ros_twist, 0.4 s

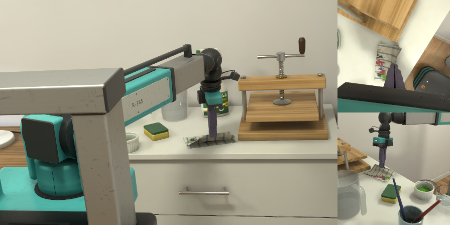R 722 -240 866, 15 5 -99, -94 -31 -16, 2. Camera -1041 -493 1565, 92 21 -33, 19 -98 -9

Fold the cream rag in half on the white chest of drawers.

twist: {linear: {x: 0.072, y: 0.022, z: 0.086}, angular: {x: 0.08, y: -0.27, z: 0.00}}
gripper: {position: 0.000}
